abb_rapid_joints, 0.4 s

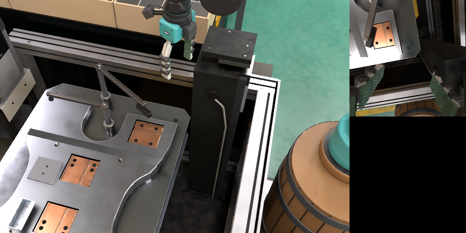R joints -3 9 104 0 90 26, 765 -17 267, 0 0 -100, -40 -92 1, 81. Camera 582 676 990, 16 -58 -80, -96 -26 0
MoveAbsJ [-2.5,9.4,104.1,-0.2,90.2,25.9], vmax, fine, tool0;
g_MoveTo 81.2;

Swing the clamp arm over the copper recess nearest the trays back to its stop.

MoveAbsJ [-5.9,19.1,103.9,-0.2,90.2,33.5], vmax, fine, tool0;
g_MoveTo 78.2;
